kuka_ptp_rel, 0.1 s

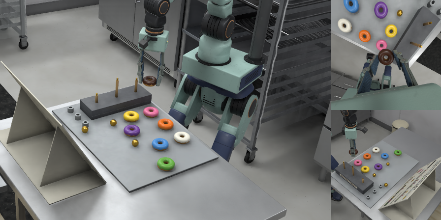R joints -3 8 -9 118 2 54 -33, 418 -41 151, 1 0 -100, 43 -90 0, 51. Torso joints 343. Base. Camera 1871 941 1098, -72 -45 -52, -57 81 9

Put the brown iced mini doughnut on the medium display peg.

PTP_REL {A1 1.50, A2 -0.43, A3 -0.91, A4 0.28, A5 0.04, A6 0.17, A7 -2.44}
GRIP(50.8)
